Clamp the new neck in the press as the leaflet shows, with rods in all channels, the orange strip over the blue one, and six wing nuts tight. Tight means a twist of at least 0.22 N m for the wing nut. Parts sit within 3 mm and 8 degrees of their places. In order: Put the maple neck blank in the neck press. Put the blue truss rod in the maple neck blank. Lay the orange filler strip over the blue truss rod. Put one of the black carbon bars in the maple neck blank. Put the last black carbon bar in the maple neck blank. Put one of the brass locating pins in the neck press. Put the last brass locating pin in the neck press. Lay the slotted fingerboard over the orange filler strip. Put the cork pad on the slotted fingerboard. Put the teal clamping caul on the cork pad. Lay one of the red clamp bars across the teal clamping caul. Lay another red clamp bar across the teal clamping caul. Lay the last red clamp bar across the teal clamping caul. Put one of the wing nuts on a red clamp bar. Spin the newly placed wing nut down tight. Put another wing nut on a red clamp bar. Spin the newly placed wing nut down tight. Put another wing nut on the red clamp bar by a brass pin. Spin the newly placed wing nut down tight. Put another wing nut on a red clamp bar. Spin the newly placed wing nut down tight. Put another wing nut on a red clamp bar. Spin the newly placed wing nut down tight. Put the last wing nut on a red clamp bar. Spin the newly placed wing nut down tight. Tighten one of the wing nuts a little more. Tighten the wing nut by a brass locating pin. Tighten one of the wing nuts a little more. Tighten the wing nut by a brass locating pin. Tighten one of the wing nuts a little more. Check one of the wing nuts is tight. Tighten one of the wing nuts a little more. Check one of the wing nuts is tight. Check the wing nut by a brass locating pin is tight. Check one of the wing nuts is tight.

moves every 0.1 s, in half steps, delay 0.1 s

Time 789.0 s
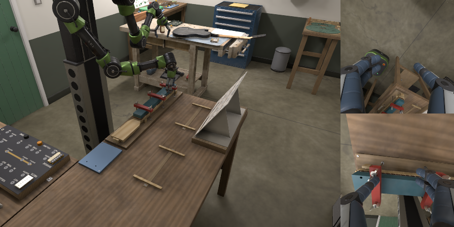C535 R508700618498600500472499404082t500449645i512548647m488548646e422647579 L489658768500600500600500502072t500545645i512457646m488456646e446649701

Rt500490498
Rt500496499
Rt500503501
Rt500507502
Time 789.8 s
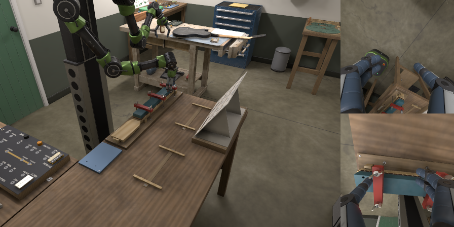C535 R509700620498600500472499404093t500438644i512548647m488548646e422647579 L489658769500600500600500502072t500545645i512457646m488456646e446649701

Rt500514501
Rt500509500
Rt500506500
hold
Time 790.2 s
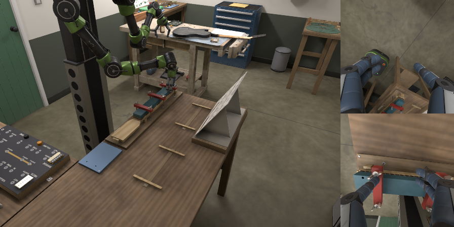C535 R509700619498600500472499404078t500453646i512548647m488548646e422647579 L489658769500600500600500502072t500545645i512457646m488456646e446649700

Rt500502500
Rt500501500
Rt500499500
hold
Rt500498500
Rt500498500
Rt500498500
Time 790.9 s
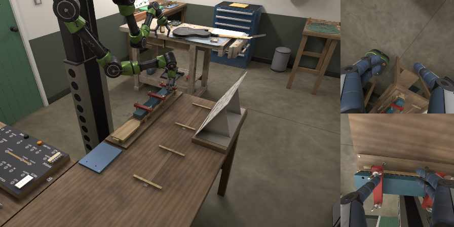C535 R509700619498600500472499404078t500453645i512548647m488548646e422647579 L489658769500600500600500502072t500545645i512457646m488456646e446649700

Rt500497500
hold
hold
Rt500498500
Rt500498500
hold
Rt500497500
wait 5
Rt500499500
hold
Rt500500499
Rt500500499
hold
Rt500500501
Rt500500501
hold
hold
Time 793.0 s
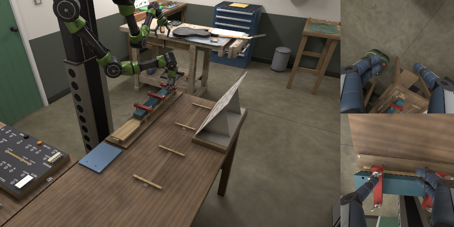C535 R509700619498600500472499404080t500451646i512548647m488548646e422647579 L489658769500600500600500502072t500545645i512457646m488456646e446649701

hold
hold
hold
Rt500501500
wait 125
R496494499
R494490501500498500500
R494482501500494500500
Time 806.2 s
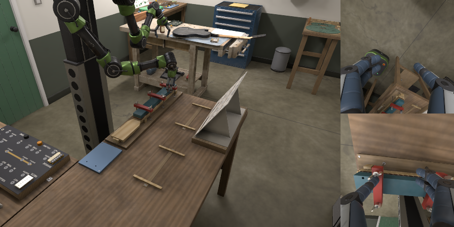C535 R509700619498600500472499404080t500451646i512548647m488548646e422647579 L489658769500600500600500502072t500545645i512457646m488456646e446649701

R494476501500490500500
R496480501500490500500
hold
hold
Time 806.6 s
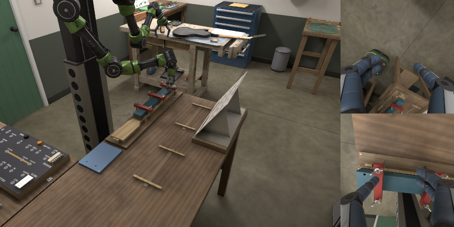C535 R509697620498600500476499403080t500451646i512548647m488548646e422646579 L489658769500600500600500502072t500545645i512457646m488456646e446649701

hold
R500496502500486500500t500504500i500496500m500495499
R503496507500472498500t500511490i500488490m500487489
R507496516500462498500t500511488i500488489m500487487
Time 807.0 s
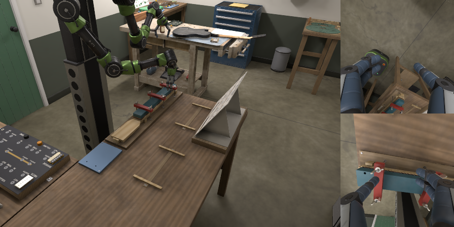C535 R509696620498600500479499402078t500452646i512548647m488547646e423646579 L489658769500600500600500502072t500545645i512457646m488456646e446649701

R510498527502458498500t500512485i500487485m500488486
R513500532502456498500t500511490i500490490m500490492
R513504532502454498500t500511495i500490495m500489497
R512508527500454498500t500511498i500490498m500490499
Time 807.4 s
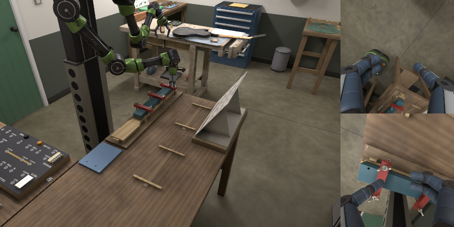C535 R511696623499600500502500400047t500467631i512531632m488531631e429642581 L489658769500600500600500502072t500545645i512457646m488456646e446649701

R509510523500456498500t500508500m500496500
R506512518500458498500t500506497i500495498m500496498
R504512511500462498500t500503500i500497500m500497500
R501508506500470500500t500505498i500497499m500496499
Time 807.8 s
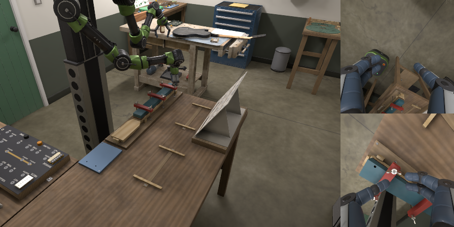C535 R513698628500600500527500404028t500478629i512522630m488523630e435637584 L489658769500600500600500502072t500545645i512457646m488456646e446649700

R500504502500480500500t500512494i500491497m500491497
R500500502t500502500i500499500m500499500
R498500500t500507497i500493498m500493498
Rt500495504i500502502m500502502
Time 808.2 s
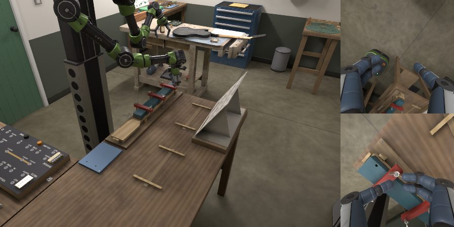C535 R514699629500600500541500409013t500486625i512516628m488516628e439634586 L489658769500600500600500502072t500545645i512457646m488456646e446649700

hold
Ri500503502
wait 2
R498500500
R498504502500498500500
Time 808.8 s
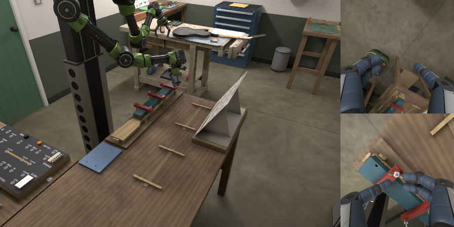C535 R514699629500600500541500409019t500481629i512518630m488518630e439634586 L489658769500600500600500502072t500545645i512457646m488456646e446649700

R498508502500496500500
R500510502
R500510500
R498512500
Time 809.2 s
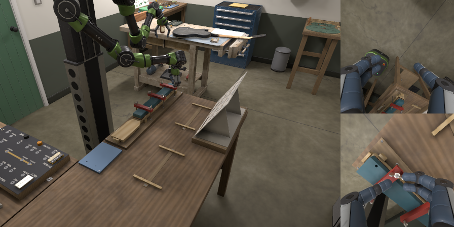C535 R514701629500600500542500409019t500481629i512518630m488518630e440633586 L489658769500600500600500502072t500545645i512457646m488456646e446649700

R496512499
R496512499
R496510499
R496506499
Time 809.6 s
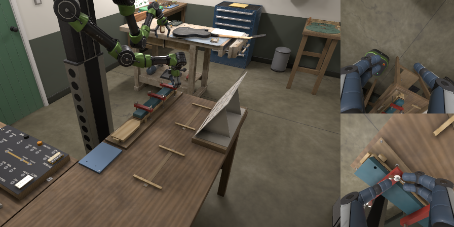C535 R514703629500600500543500410019t500481629i512518630m488518630e440632587 L489658769500600500600500502072t500545645i512457646m488456646e446649700

hold
hold
hold
hold
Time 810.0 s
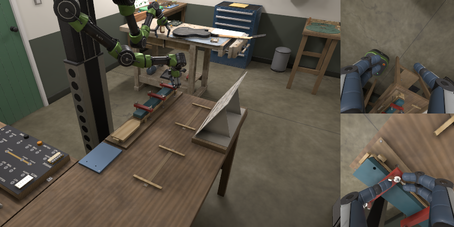C535 R514704629500600500543500410019t500481629i512518630m488518630e440632587 L489658769500600500600500502072t500545645i512457646m488456646e446649700

hold
R496498499500508500500t500502500i500498500m500498500
R496498499500514500500t500502499
R496498499500520500500t500509495i500493497m500493497
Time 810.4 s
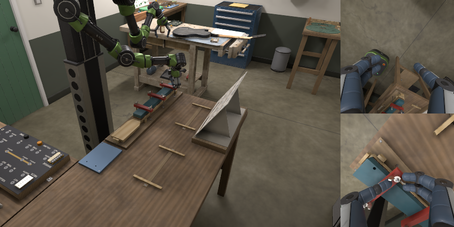C535 R514704629500600500541500409018t500482629i512517630m488517630e440632587 L489658769500600500600500502072t500545645i512457646m488456646e446649700

R498498500502522498500t500502499i500499499m500499499
R496498499500524498500t500508496i500494497m500494497
R496498499500524498500t500512493i500491496m500491496
R498498500500524500500t500509495i500493497m500493497
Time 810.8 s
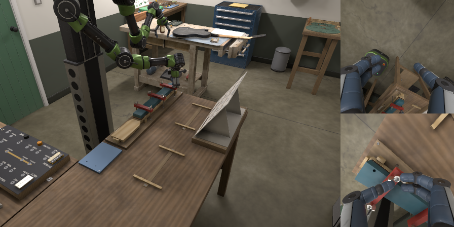C535 R514704629500600500529500404008t500488626i512513628m488513628e438635586 L489658769500600500600500502072t500545645i512457646m488456646e446649700

R498498502500524500500t500503499i500496499m500497500
R498498502500524500500t500499502i500498501m500503503
R498498502500524500500t500498503i500499501m500505504
R498498500500524500500m500503503
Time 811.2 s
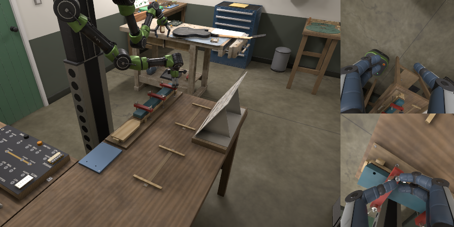C535 R514704629500600500515500401003t500490626i512512629m488509628e435637585 L489658769500600500600500502072t500545645i512457646m488456646e446649700

R498500500500524500500t500497502m500503501
R498500500500524500500i500500501
R500500502500524498500i500501500
R500500502500524498500t500497501
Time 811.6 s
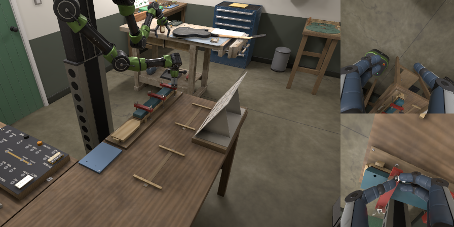C535 R514704629500600500502500400006t500489627i512512630m488512630e433639584 L489658769500600500600500502072t500545645i512457646m488456646e446649701

R500500502500524500500t500497502i500501500m500501501
R500500500500524500500
R500500502500522500500
R500500500500524500500
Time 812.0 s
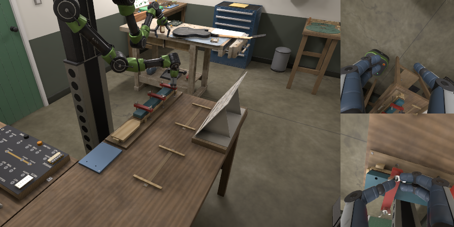C535 R514704630500600500488500401008t500488628i512513630m488513630e430641584 L489658769500600500600500502072t500545645i512457646m488456646e446649701

R498500500500524500500
R498500500500524500500m500501500
R500500500500524500500
R500500500500524500500t500498501
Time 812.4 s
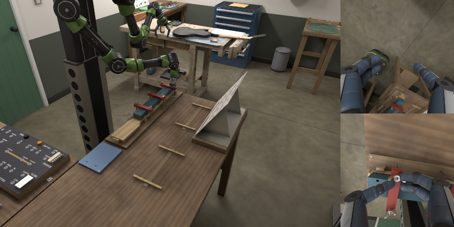C535 R514704630500600500475500403008t500488628i512513630m488513630e428642584 L489658769500600500600500502072t500545645i512457646m488456646e446649701

R500500500500524500500
R500500500500524500500
R498500502500524500500
R498500502498524500500
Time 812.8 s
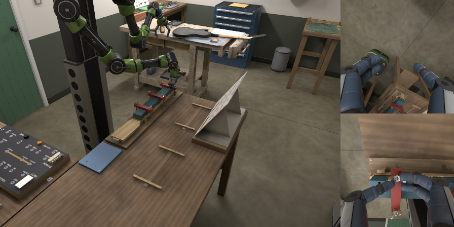C535 R514704630500600501462500408009t500487628i512513630m488514630e426643584 L489658769500600500600500502072t500545645i512457646m488456646e446649701

R500500502498524500500
R500500500500524500500
R498500500500524500500
R498500500500524500500
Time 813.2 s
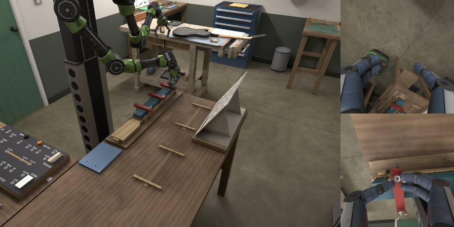C535 R514704630500600500450500414009t500487628i512513630m488514630e424644584 L489658769500600500600500502072t500545645i512457646m488456646e446649701

R498500500500524500500
R498500500500524500500
R500500500500524500500
R500500500500524500500
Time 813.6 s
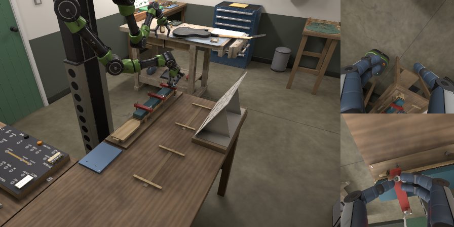C535 R514704630500600500439500421010t500487628i512513630m488514630e423645584 L489658769500600500600500502072t500545645i512457646m488456646e446649701

R500500500500524498500
R498500500500524498500
R498500500500524500500
R500498500500524500500
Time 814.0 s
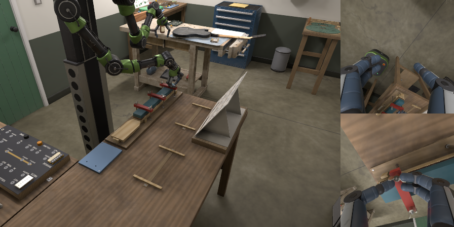C535 R514704631500600500428501430010t500487628i512513630m488514630e422646584 L489658769500600500600500502072t500545645i512457646m488456646e446649701

R500498500500522500500
R498498500500516500500
hold
hold
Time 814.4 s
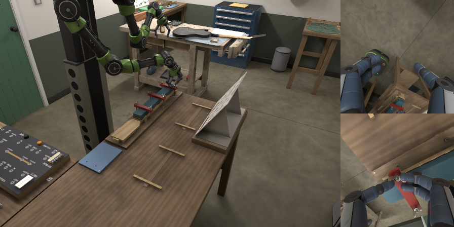C535 R514704631500600500421500439010t500487629i512514630m488514630e421646585 L489658769500600500600500502072t500545645i512457646m488456646e446649701

hold
hold
R498498500500492500500
R498496500500482500500t500497501i500502501m500502500
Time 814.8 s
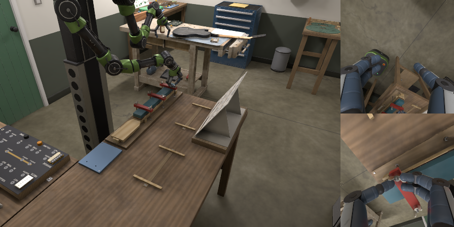C535 R514704631500600500421500439010t500487629i512514630m488514630e421646585 L489658769500600500600500502072t500545645i512457646m488456646e446649701

R498490500500476500500t500495501i500504501m500503500
R498482500500474500500t500495501i500504500m500504500
R496476499500478500500t500496500i500504500
R496472499500478500500i500502500
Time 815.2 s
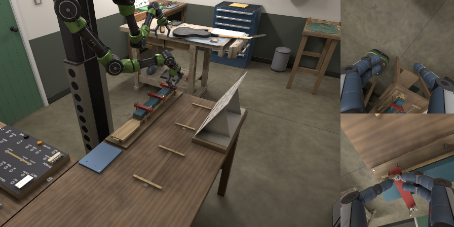C535 R514702631500600500430500429018t500482630i512517631m488517631e422646585 L489658769500600500600500502072t500545645i512457646m488456646e446649700

R494476499500472500500
R490480500500464500500
R483488504500456500500
R476492507500454500500
